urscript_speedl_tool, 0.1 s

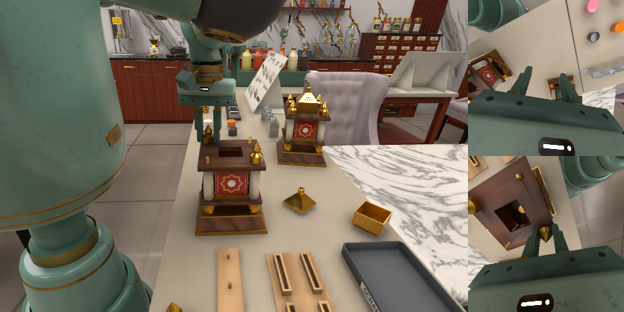R -52 213 525, 0 100 -1, -99 0 12, 25. L -13 136 770, 0 100 0, 52 0 86, 54. Base. Camera 386, 1 44 90, 100 -2 0

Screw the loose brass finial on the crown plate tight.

speedl(in_tool([0.000, 0.000, 0.005, 0.00, 0.00, 0.00]), a=5) # right
rq_move(161) # right
speedl(in_tool([0.000, 0.000, 0.000, 0.00, 0.00, 0.00]), a=5) # left
rq_move(131) # left
set_base([0.000, 0.000, 0.00])
